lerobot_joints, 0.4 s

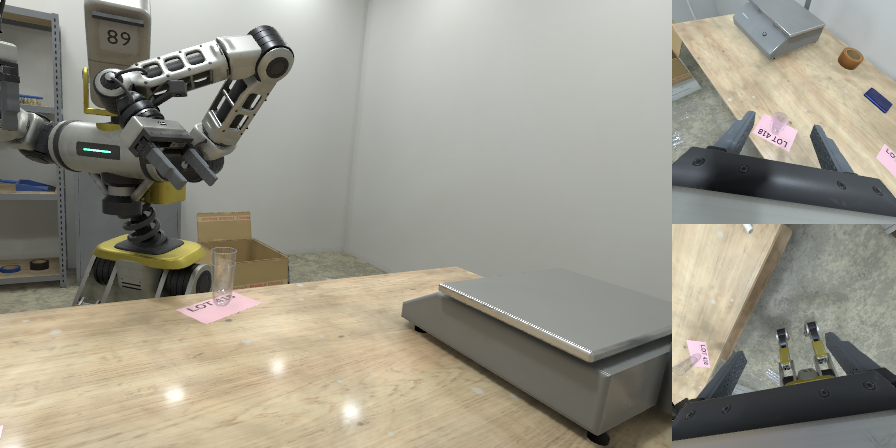R joints 115 0 -72 66 -72 115 -105, 400 44 280, 0 0 -100, 0 -100 0, 110. L joints -10 140 28 133 102 -104 140, 301 369 215, 4 77 -64, 100 -5 0, 77. Torso joints 355. Camera 935 765 298, -96 -22 -19, -24 97 9
{"right_j1.pos": 115.5, "right_j2.pos": -0.5, "right_j3.pos": -72.3, "right_j4.pos": 66.5, "right_j5.pos": -71.6, "right_j6.pos": 114.8, "right_j7.pos": -104.9, "right_grip.pos": 100, "left_j1.pos": -10.5, "left_j2.pos": 140.4, "left_j3.pos": 27.5, "left_j4.pos": 132.9, "left_j5.pos": 102.4, "left_j6.pos": -104.0, "left_j7.pos": 140.3, "left_grip.pos": 70, "t1.pos": 354.9}

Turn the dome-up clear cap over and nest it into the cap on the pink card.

{"right_j1.pos": 115.5, "right_j2.pos": -0.5, "right_j3.pos": -72.3, "right_j4.pos": 66.5, "right_j5.pos": -71.6, "right_j6.pos": 114.8, "right_j7.pos": -104.9, "right_grip.pos": 100, "left_j1.pos": -9.6, "left_j2.pos": 141.3, "left_j3.pos": 28.7, "left_j4.pos": 131.6, "left_j5.pos": 104.1, "left_j6.pos": -104.9, "left_j7.pos": 139.0, "left_grip.pos": 75, "t1.pos": 354.9}
